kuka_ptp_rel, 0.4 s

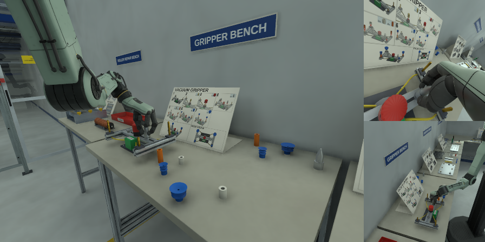R joints -25 15 83 -37 -106 99, 554 84 951, 0 0 -100, 14 -99 0, 17, tips 19 37 148, 31 74 149, 8 73 149, -13 51 68. Torso joints 841. Base. Camera -126 -319 1193, 92 31 -26, 30 -95 -7

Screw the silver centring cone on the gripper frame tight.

PTP_REL {A1 0.26, A2 1.99, A3 -2.88, A4 0.70, A5 -2.75, A6 5.86}
GRIP(3.0)
